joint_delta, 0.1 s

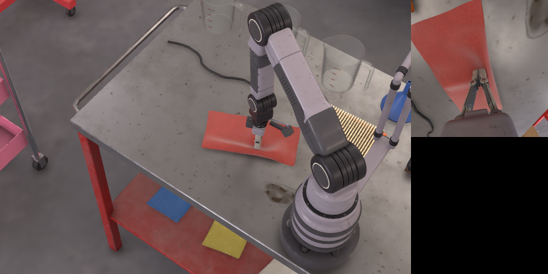R joints 25 57 130 1 -6 -47, 284 -134 31, 0 0 -100, -37 93 0, 0. Camera -248 838 1656, 34 -46 -82, -81 -59 -1

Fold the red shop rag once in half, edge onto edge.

R508518484500497492501
